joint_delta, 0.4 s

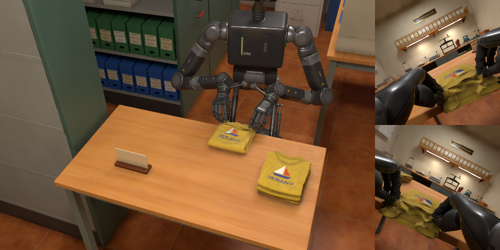R joints 19 33 -51 136 -31 -74 72, 439 -103 36, 61 16 -78, 80 -14 59, 0, tips 13 43 123, 21 52 126, 3 51 126, -13 47 122, -27 49 109. L joints 21 26 -45 129 -14 -57 55, 464 29 36, 53 -33 -78, -80 11 -59, 0, tips 16 -38 125, 22 -49 125, 4 -49 125, -12 -46 121, -28 -49 109. Torso joints 217. Base. Camera 1939 108 1260, -75 -20 -64, -22 98 -5

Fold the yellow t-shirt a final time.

R476501484516459497508500t504517493i499486494m501492496r500501500l500500500 L467508499523467511510500t502477491i497514494m501505497r500500500 B500500500
